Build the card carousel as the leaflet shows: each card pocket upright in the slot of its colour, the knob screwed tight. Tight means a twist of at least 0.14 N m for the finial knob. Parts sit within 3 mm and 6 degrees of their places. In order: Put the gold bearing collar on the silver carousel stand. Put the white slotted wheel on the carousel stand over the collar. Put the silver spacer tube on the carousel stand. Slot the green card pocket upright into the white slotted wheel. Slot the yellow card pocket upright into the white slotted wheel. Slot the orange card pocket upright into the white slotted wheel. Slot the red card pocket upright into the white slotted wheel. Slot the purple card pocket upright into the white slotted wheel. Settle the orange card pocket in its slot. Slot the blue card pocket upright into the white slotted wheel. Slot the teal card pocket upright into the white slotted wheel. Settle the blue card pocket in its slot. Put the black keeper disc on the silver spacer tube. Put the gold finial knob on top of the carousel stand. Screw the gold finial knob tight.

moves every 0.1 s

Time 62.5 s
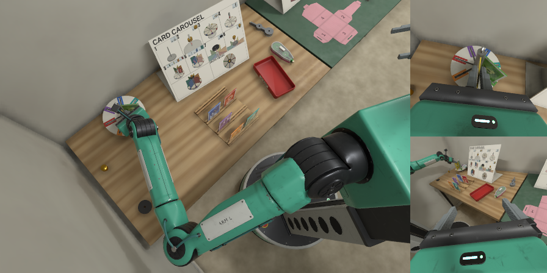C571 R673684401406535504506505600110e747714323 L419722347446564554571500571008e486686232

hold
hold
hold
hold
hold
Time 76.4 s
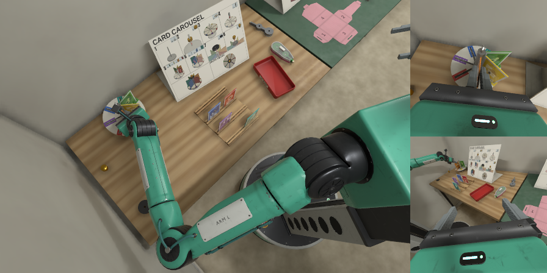C571 R673684401406535504506505600110e747714323 L419723347446564555571500570008e483678231

hold
hold
L501497499500500500509
L502494499500500500514
L503487497
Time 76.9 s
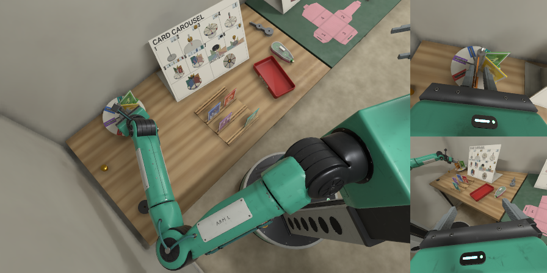C571 R673684401406535504506505600110e747714323 L419721347446564555571500570022e483678230

L505481496
L511477499500503500500
L519477504500508500500
L531485509500513500500
L541495512500517500505e499488493
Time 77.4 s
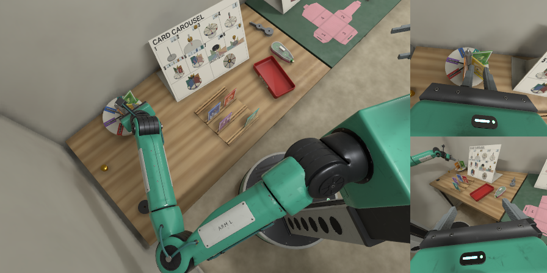C571 R673684401406535504506505600110e747714323 L430712349455564562581500559022e483675227

L546500513500519500500
L547501514500519500500
L546501513500519500500e496487498
L547501513500520500500e494484500
L547501513500520500500e492483503
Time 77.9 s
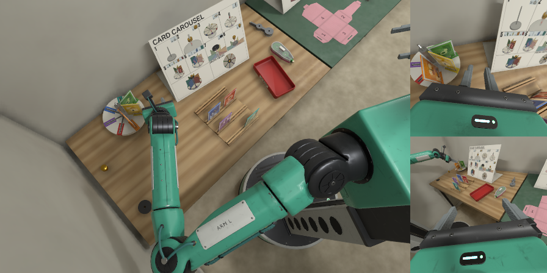C571 R673684401406535504506505600110e747714323 L456713357480564574597500526027e482668225

L547502512500519500500e491483505
L547501512501519500500e492489508
L547501512501520500500e493495510
L546501511500520500500e489488514
L547501511500520500505e485480519
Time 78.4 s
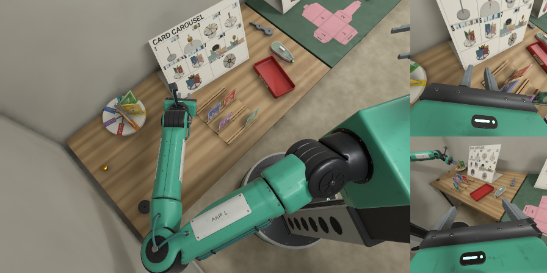C571 R673684401406535504506505600110e747714323 L481714364508564576599500489027e477662230

L547501510500519500500e483474525
L547500510500519500500e481467531
L548501510500520499500e479455542
L546501510500520500500e479444553
L544501509500519500500e485450558
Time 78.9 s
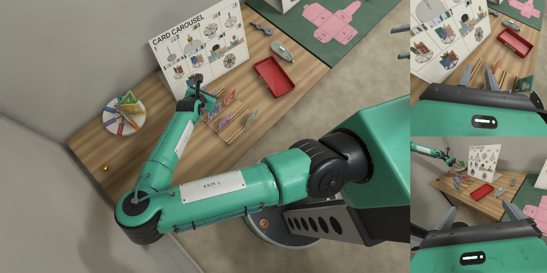C571 R673684401406535504506505600110e747714323 L507715370536564568588500453032e466640250

L545502509500519500500
L546504509500518500500e494484548
L542506507500517500500e497491546
L527510504500512500500e499496535
L512514501500506500500e501496528
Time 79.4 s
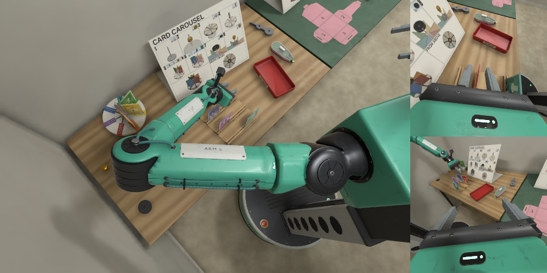C571 R673685402406535504506505600110e747714323 L527720374553565555572500431032e463629276

L504512499e501495519
Le501499509
L500500499
hold
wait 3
L499500499
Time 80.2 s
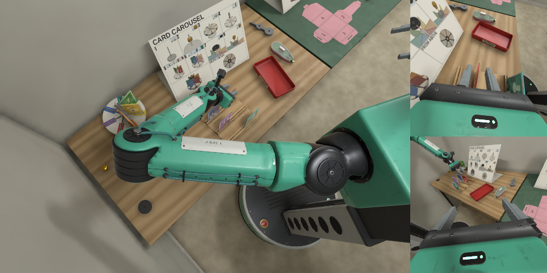C571 R673684402406535504506505600110e747714323 L527722374554564554571500430032e463628281

hold
hold
hold
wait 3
L501504499500501500492e501495510
L502510499e502491519
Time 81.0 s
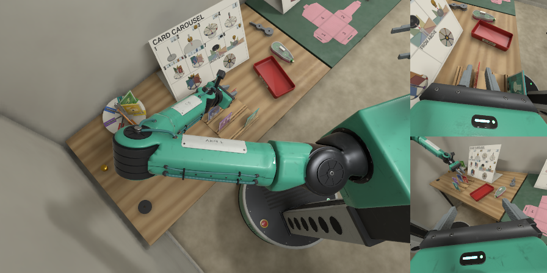C571 R673684401406535504506505600110e747714323 L527724374554564554571500429024e464627282

L502512499500501500487e503491522
L501513499500502500500e504492524
L501512499e506491528
L501508499e504492519
L500502500
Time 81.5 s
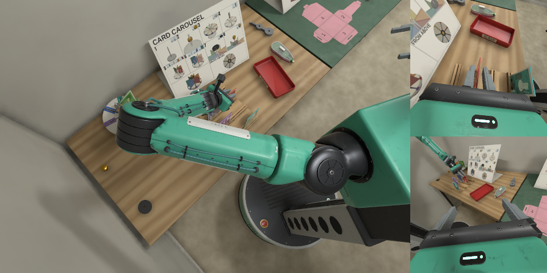C571 R673684402406535504506505600110e747714323 L528730374555564553570500428018e466623294

hold
hold
L500499499500501501482
hold
L501499500500500500500
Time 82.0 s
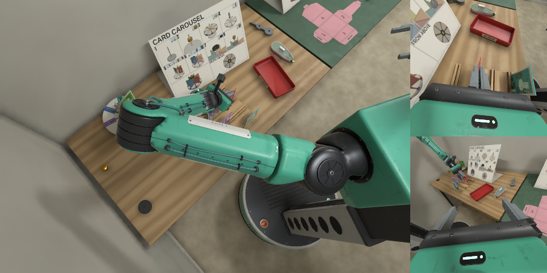C571 R673684402406535504506505600110e747714323 L527730374555564553569500428002e466622295

hold
hold
hold
L500489499
L500477497
L500465490500499500500
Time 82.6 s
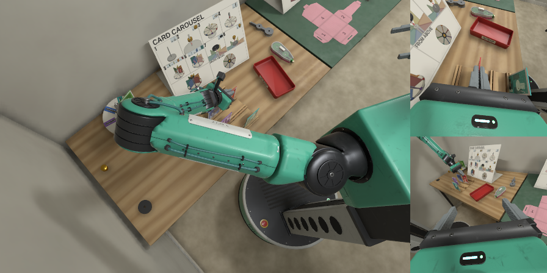C571 R673684402406535504506505600110e747714323 L527725374555564553569500428002e467618294

L498459482500497500500
L496461475500495500500
L495466470500495500500
L489471468500494499500e511468461
L482474468500493499500e516465464
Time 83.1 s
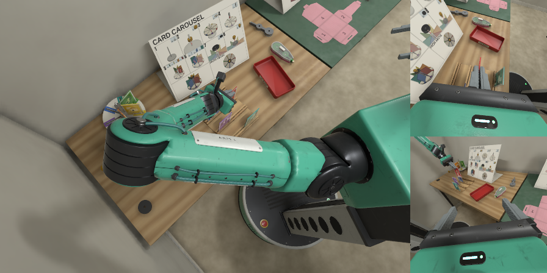C571 R673684401406535504506505600110e747714323 L524706361550564558576500435002e471600273

L473478470500493500500e519465469
L462486474500493500500e518469476
L453493478500493500500e516476486
L449497481500493500500e512482493
L447499483499493501500
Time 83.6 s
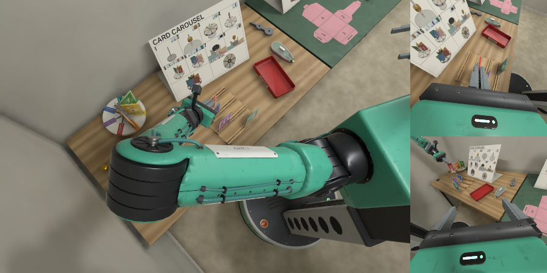C571 R673684401406535504506505600110e747714323 L502698347542564565584500446002e480585261

L446500483499493501500
L447501483500493500500e502497498
L448500484500493500500
L447500484500493500500e499502501
L448500484500493500500e497504501
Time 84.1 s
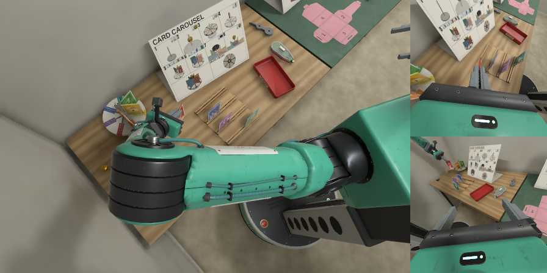C571 R673684401406535504506505600110e747714323 L473699338533564569590500457002e481584260

L448500483500492501500e496506500
L448500483500492501500e495508499
L448500484500493500500e493511501
L448499484500493500500e492513502
L448501486500493500500e490516501
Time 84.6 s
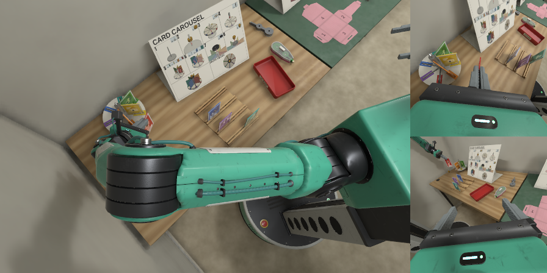C571 R673684401406535504506505600110e747714323 L443699329524564573595499470002e478589261

L447504491500492501500e488521502
L449509500500492501500e486527504
L454515514501492500500e484533507
L461521525500492501500e483537509
L468525530500493501500e485539511
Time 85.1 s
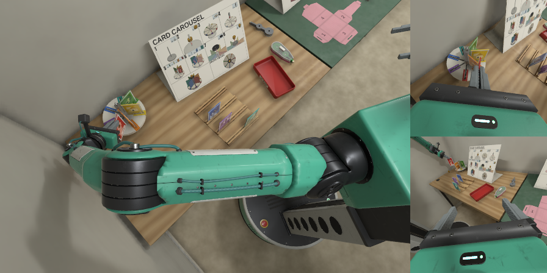C571 R673684401406535504506505600110e747714323 L417706333513564575599499483002e469605264

L477524529500494501500e488536511
L489520521500496501500e492526508
L498513513
L502505506
hold
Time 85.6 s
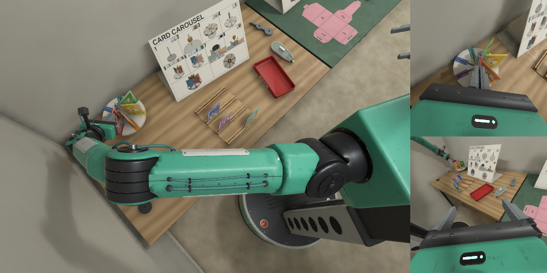C571 R673684401406535504506505600110e747714323 L410716342509565576599500489002e465617268

hold
hold
hold
L501498500
L502498501
hold
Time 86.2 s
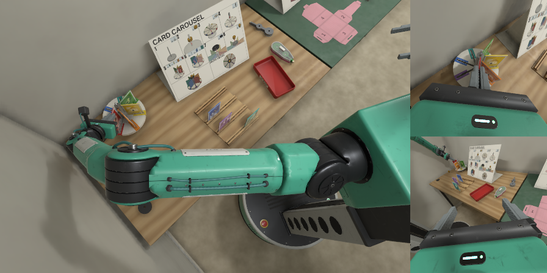C571 R673684401406535504506505600110e747714323 L410716343509565576599500488002e465617268

L502498500
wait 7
L501499498
hold
L501498499
hold
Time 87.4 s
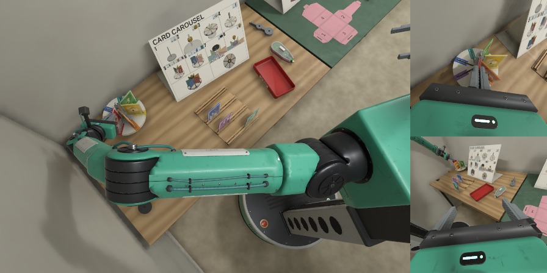C571 R673684401406535504506505600110e747714323 L410716343509565576599500488002e465617268

hold
L501500502
L502503505
L502505503
L501505501
L501506499
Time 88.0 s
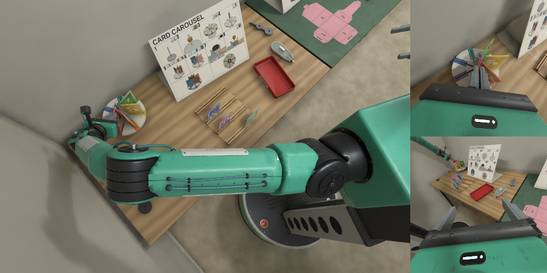C571 R673684401406535504506505600110e747714323 L410718344509565576599500488002e465619268

L501507499
L501507499
L501505499
L501502499
hold
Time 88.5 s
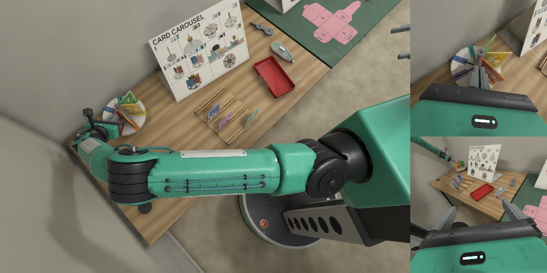C571 R673684401406535504506505600110e747714323 L410722344509565576599500488002e464623268

hold
hold
Le499506493
Le500511482
L501498499501500500500e500514481
Le500516482
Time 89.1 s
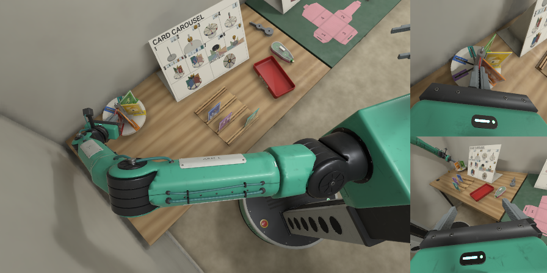C571 R673684401406535504506505600110e747714323 L410722344509564576599500488002e464626262

L501499500e501518481
Le502519480
Le502516484
L501498499500498500500
L501498499500495500500
